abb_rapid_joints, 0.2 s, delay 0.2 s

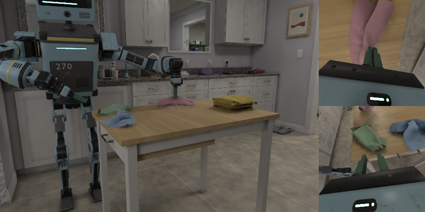R joints 102 38 -105 108 114 -20 130, 437 10 844, 0 85 -53, 100 0 0, 30. L joints 54 65 -21 82 66 -99 71, 449 575 826, -7 3 -100, -94 34 8, 4. Torso joints 406. Base. Camera 1630 -150 1017, -87 45 -18, 46 89 -1
T_ROB_R: MoveAbsJ [102.5,38.4,-105.0,108.1,113.9,-19.6,130.4], vmax, fine, tool0;
T_ROB_R: g_MoveTo 29.9;
T_ROB_L: MoveAbsJ [53.7,65.3,-20.8,82.3,65.7,-99.1,71.3], vmax, fine, tool0;
T_ROB_L: g_MoveTo 3.9;
Set_torso [406.1];
Set_base [0.0,0.0,0.0];

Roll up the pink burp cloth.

T_ROB_L: MoveAbsJ [63.0,59.2,-27.3,75.5,59.3,-106.5,70.1], vmax, fine, tool0;
T_ROB_L: g_MoveTo 0.0;
Set_base [0.0,0.2,0.0];
